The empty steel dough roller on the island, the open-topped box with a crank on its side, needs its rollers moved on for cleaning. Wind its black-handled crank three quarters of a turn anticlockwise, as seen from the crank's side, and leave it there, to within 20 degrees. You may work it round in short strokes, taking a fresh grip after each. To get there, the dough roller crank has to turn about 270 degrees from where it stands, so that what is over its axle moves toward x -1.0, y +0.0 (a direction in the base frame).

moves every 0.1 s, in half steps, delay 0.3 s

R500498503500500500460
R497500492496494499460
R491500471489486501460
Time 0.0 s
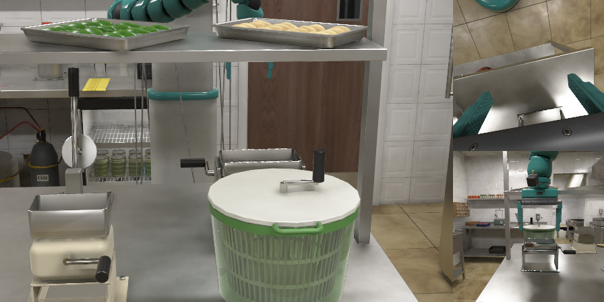C517 R512601754500600500600500509110e465544781

R485498454483478501500
R480496444480472501500
R477492439477470501465
R475490441476470503500
R475486441478468504500
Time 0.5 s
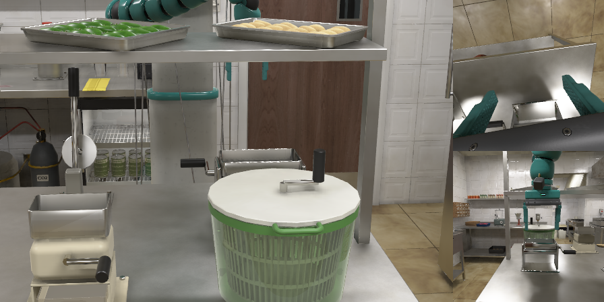C517 R509601747500600492598501521085e463543781

R474484442479468505500
R473482443479468505500
R471480445479468508500
R470478446481468510500
R470476446481468510500
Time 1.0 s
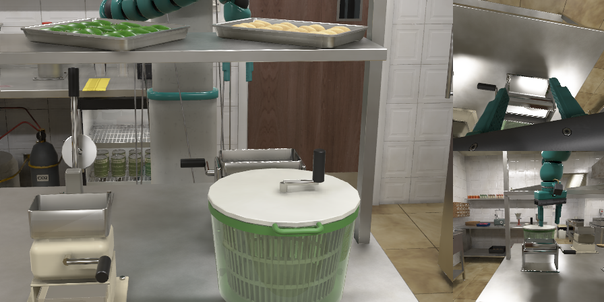C517 R502598730502596473588511547060e458541780

R469472448481468510500
R468470452481468510500
R468470455481470510500
R466468457479470511500
R465466458479470511500
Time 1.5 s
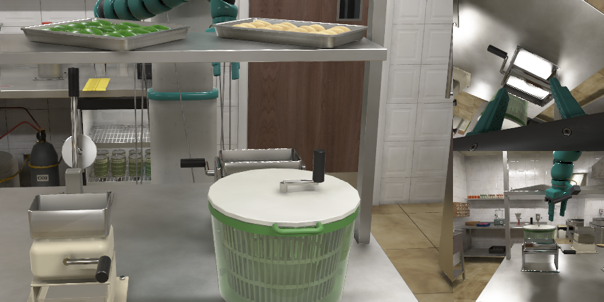C517 R494592715504591458569528567060e450541778

R464466460479470511500
R463468464481470512500
R464468468480470514500
R464466468478470513500
R458468466478470513500e540614501
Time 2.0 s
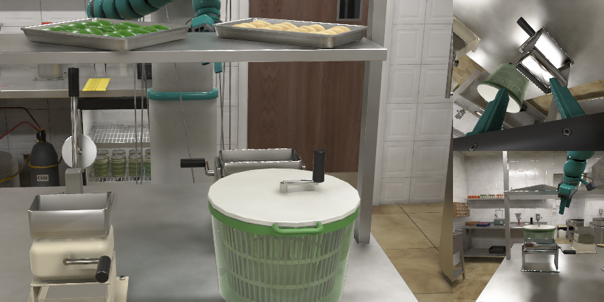C517 R484584703509582444544547576060e440542777

R451468465477470514500e534592501
R446476468476468518500e521574500
R442478469474470517500e501556499
R455474476474474514500e494538498
R468476482478478513500e496530496
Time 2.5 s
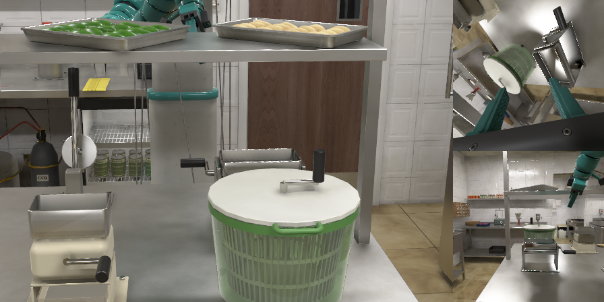C517 R475575695518572434518564575060e440558777

R478482489484482509500e494524495
R490488494489490506500e496514499
R496492499
R501498501497500500500
R503498503
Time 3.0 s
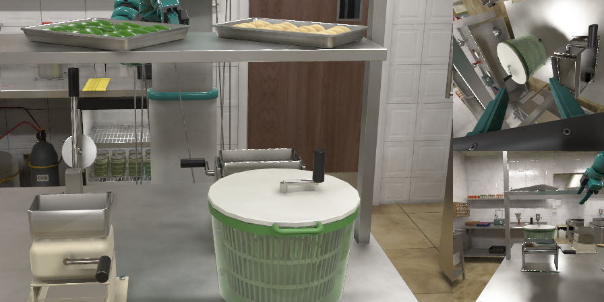C517 R465570689526561426495578563060e439568776

hold
hold
hold
R503498505
hold
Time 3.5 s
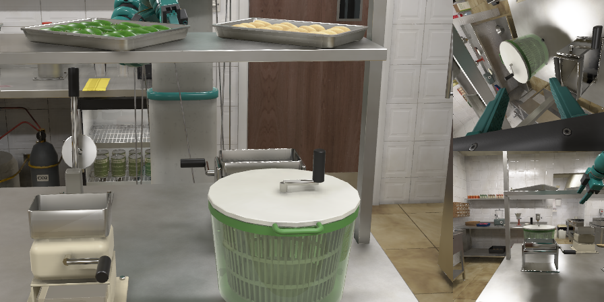C517 R465569689526560425495579561060e439569776

hold
R504498504
hold
hold
hold
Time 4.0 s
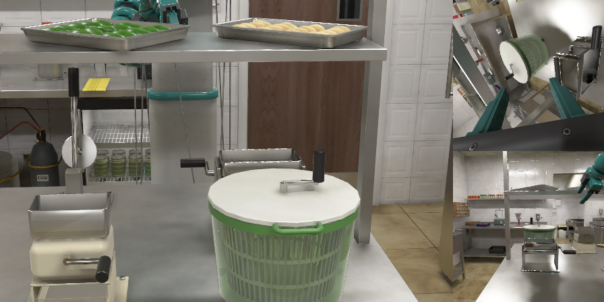C517 R465569689526560425495579561060e439569777

R503504503
R503512503e496512496
R503522503e496522496
R502530504e496532496
R502536504e496538496
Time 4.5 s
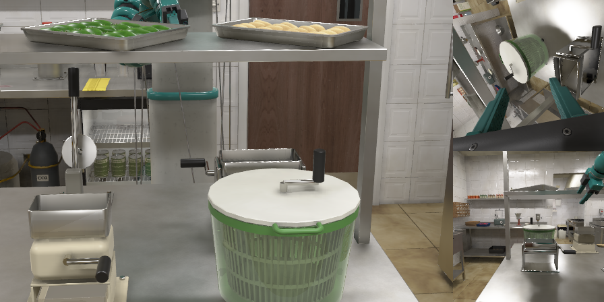C517 R465570689526560425495579561060e440569777

R503544503e497546497
R503550503e501552499
R503554503e503554500
R503548503e500548500
R502540504e497542497
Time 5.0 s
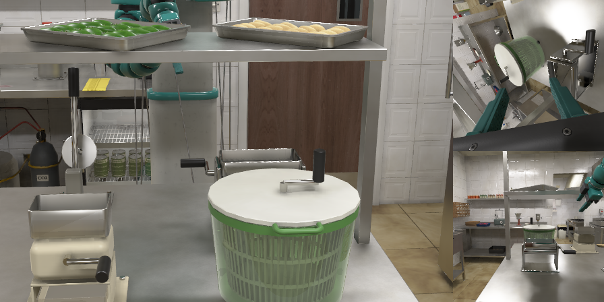C517 R465580689526560425495579561060e439578777

R500542503e497544497
R500544503e498546496
R503544503e498546496
R503544503e498544496
R503540503e497542497
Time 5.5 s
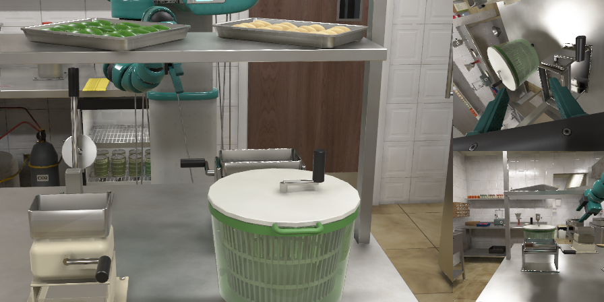C517 R465593689526560425495579561060e440591777

R502540504e497542497
R502542504e497544497
R501544501e498546496
R501542501e498544496
R503540503e500542497
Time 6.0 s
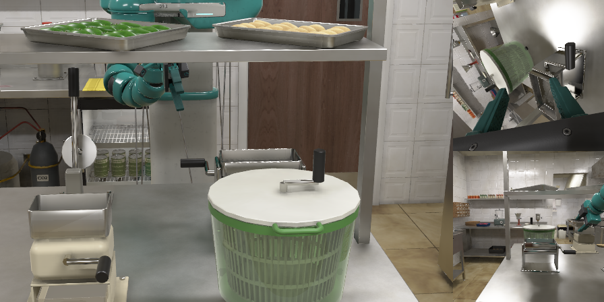C517 R465605689526560425495579561060e440603777

R503538503e497540497
R503540503e497542497
R502542504e497544497
R502544504e500546497
R503542503e500544497
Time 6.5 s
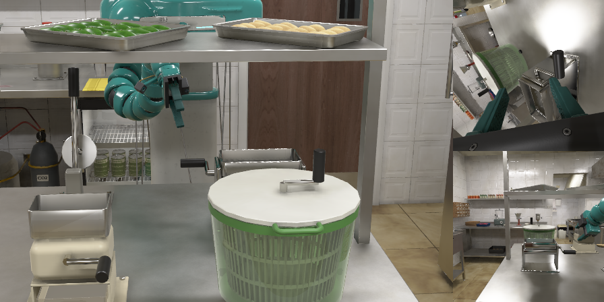C517 R465617689526560425495579561060e440615777

R503540503e498542496
R501542501e497544497
R500542503e497544497
R503536503e496538496
R503528503e495532493
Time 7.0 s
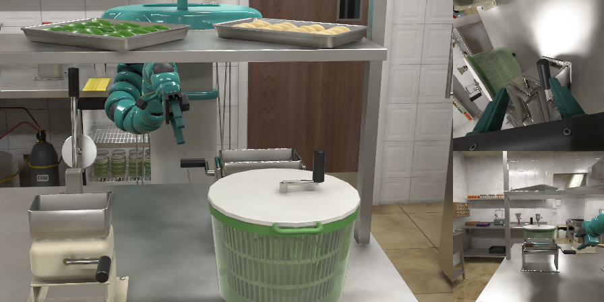C517 R465628689526560425495579561060e440626777

R501518501e495522493
R503508503e498512496
hold
hold
hold
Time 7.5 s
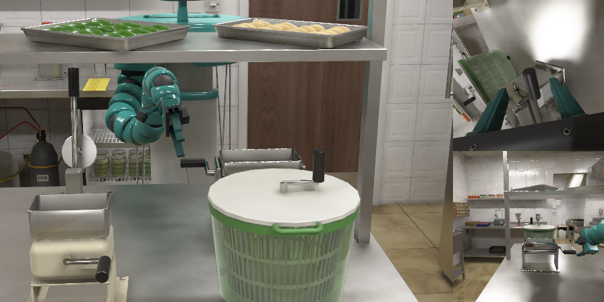C517 R465636689526560425495579561060e439636776

R500500503
hold
R503502500500500500492
R510516482
R515530465500500500486
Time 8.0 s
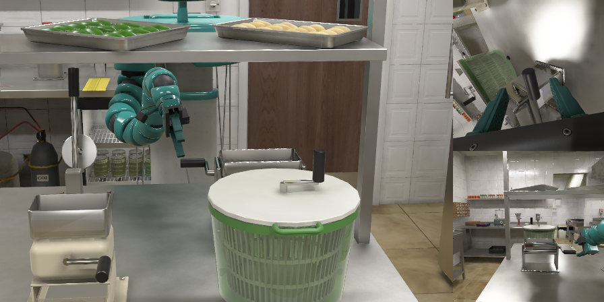C517 R465637689526560425495579561060e439636777

R515536457
R515534462500498500494
R510520474
R506514487499500499496
R505506494499500499500
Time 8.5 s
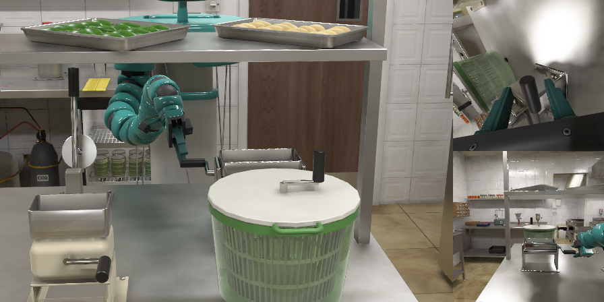C517 R468643681526561425495579562040e437637772

R505504497500500500484
R501502499
R501504501
hold
R501504501500500500496
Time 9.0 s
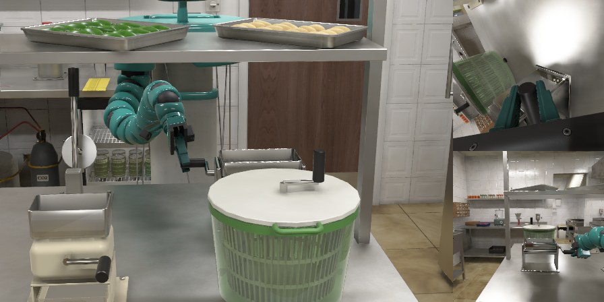C517 R469646678527560425495579561023e435638770

hold
hold
R501516501
R501530499
R502546491
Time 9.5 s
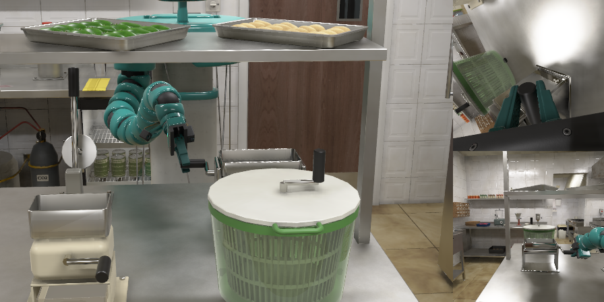C517 R469646678527560425495579561023e436639770

R503552484
R504558471
R505556464
R507548456
R510540450
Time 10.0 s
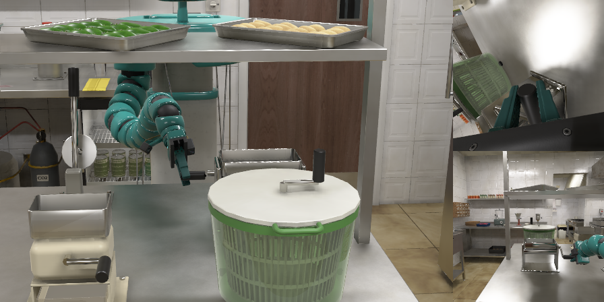C517 R469656675527560425495579561024e436644770

R510534444e487462454
R511524443500500500500e502458456
R511512440490500499507e508464461
R511504440484500499506e515470471
R507494453480500498500e516492482
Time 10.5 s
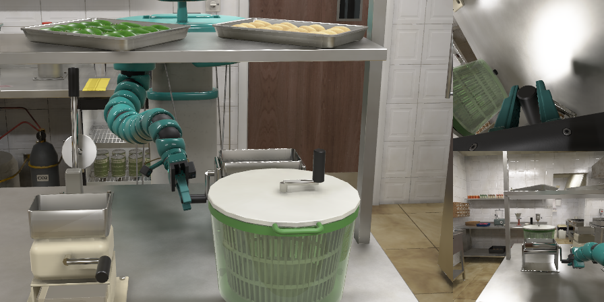C517 R470668661527560424495579561024e432642761

R508490467483500498514e516494488
R506492481489500501508e511488494
hold
hold
R502492504
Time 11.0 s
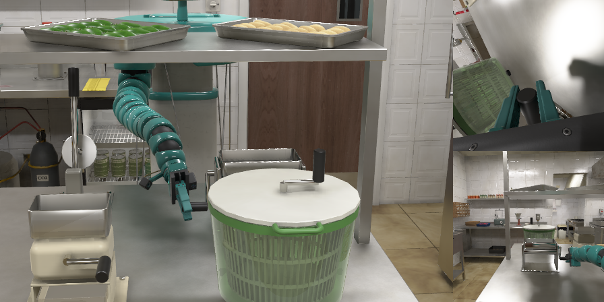C517 R472668648528549417496587550023e435637754

R495488517
R490482529499500499495e477530520
R494480513491500498500e482512514
R502480483483500498500
R506472463474500499500
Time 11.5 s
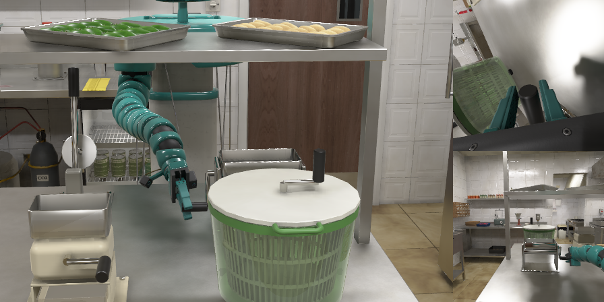C517 R471666650528548417495587549026e434638755

R508462458470500497500
R506454463470500497500e519476482
R506450473473500497500e523488486
R502454483477500498500
R501462493482502500500
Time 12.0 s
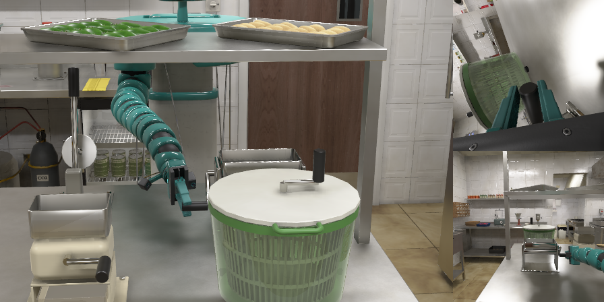C517 R472661643529531410497595532027e434637755

R503472500487500499500
R503472500487500499500e514500499
R500470500487500499500e514494499
R499462501484502499500e509502502
R497460503484502499500e507512501
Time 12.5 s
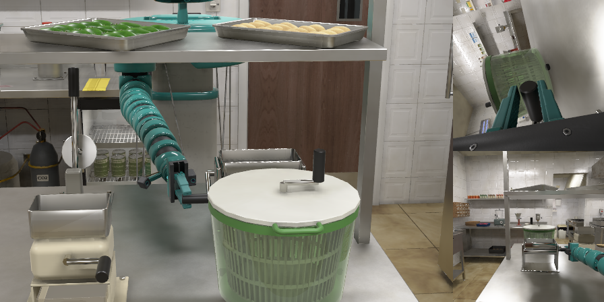C517 R472654638529517406498598517027e438638753

R497454503489502501500e507496498
R500450506494500500493e503472503
R503446505e504458498
R503448511
R504456517500500500500
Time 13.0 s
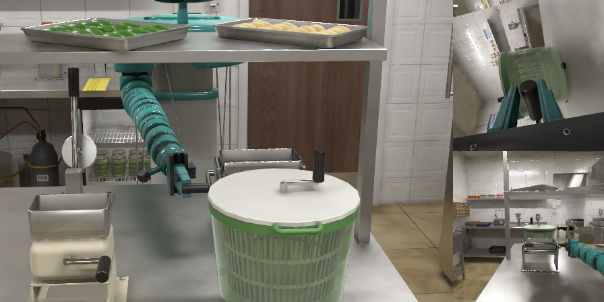C517 R472645637528507404499600507027e440637753

R506448524
R505448531e526468525
R503450535e523476528
R504456541
R503462545
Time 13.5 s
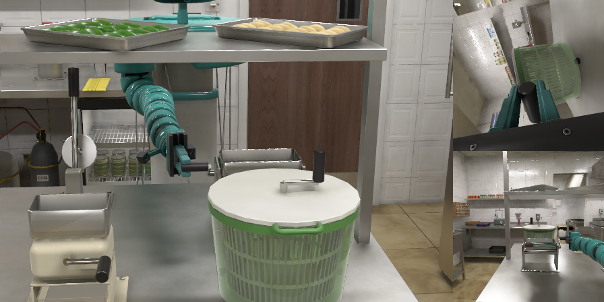C517 R471632640529507405499600507024e444627756

R503468554e522502544
R502476558e521518546
R503486554
R503496545500500500526
R502498531500500500500
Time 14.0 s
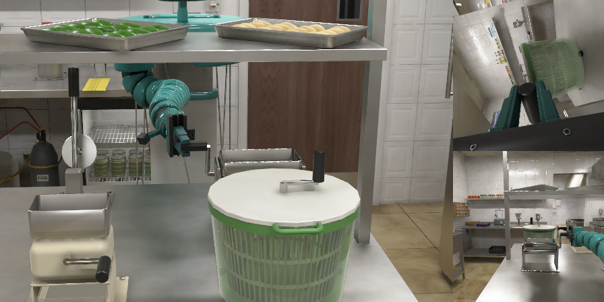C517 R471624651529508405499600508023e450622767

R504500520
hold
hold
hold
R499500501
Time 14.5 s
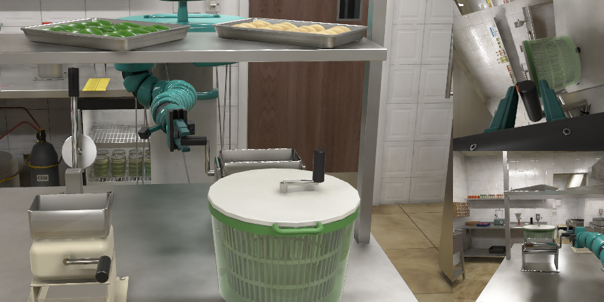C517 R471623659529507404499600507043e453626776

hold
hold
hold
hold
hold
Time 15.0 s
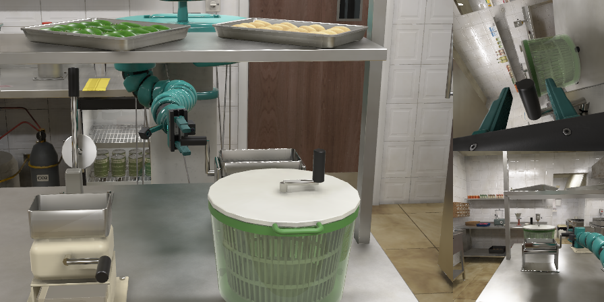C517 R471623659529507404499600507050e453627776

Re492530491
R499498501
R501502501
hold
hold
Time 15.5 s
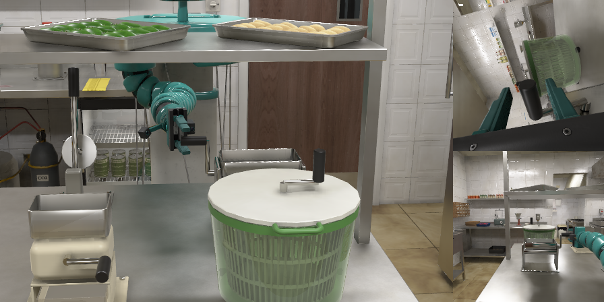C517 R470623659528507404499600507050e452628776

hold
R498496511500500500540
R494496522500500500540
R494494524500500500540
R491492522497500500540e480542504
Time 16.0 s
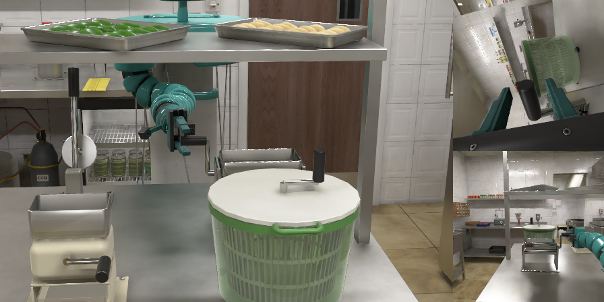C517 R470623659529507404499600507050e452630775

R494494524499500501540e466564499
R490498532500500500540e452570497
R491492537500498500520e440558498
R488490540e435544498
R487492539e435536498
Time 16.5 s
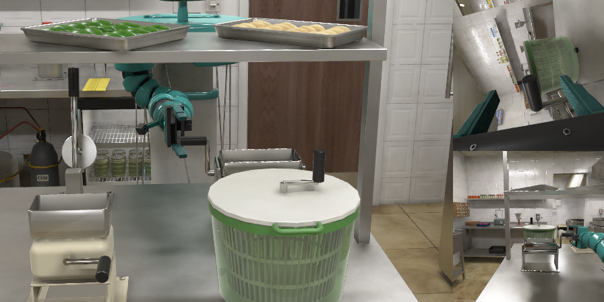C517 R468622665528507404499600507090e449637778

R484492539e435528498
R480490546e428522503
R480486552e427516504
R488492535e452510500
R495496514
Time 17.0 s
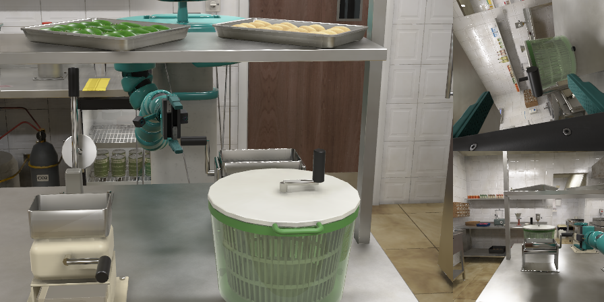C517 R464619676528507404499600507110e434648779

hold
R501498501
hold
hold
hold
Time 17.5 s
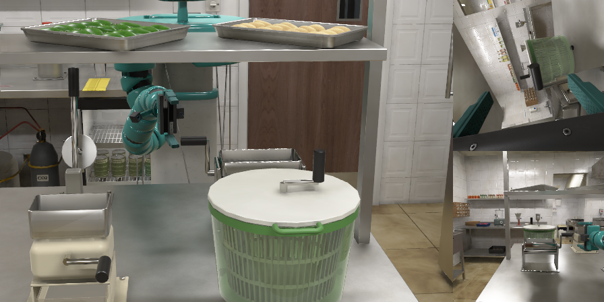C517 R462618682529507404499600507110e423650780

R503498503
hold
hold
hold
hold
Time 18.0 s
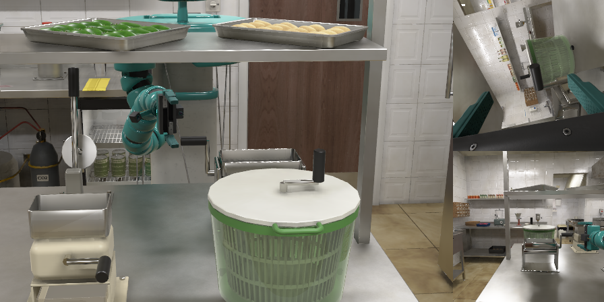C517 R461618681529507405499600507110e423650780

hold
hold
hold
hold
hold
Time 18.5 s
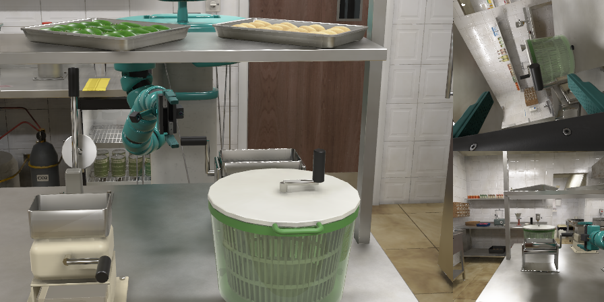C517 R461618681529507405499600507110e423650780

hold
hold
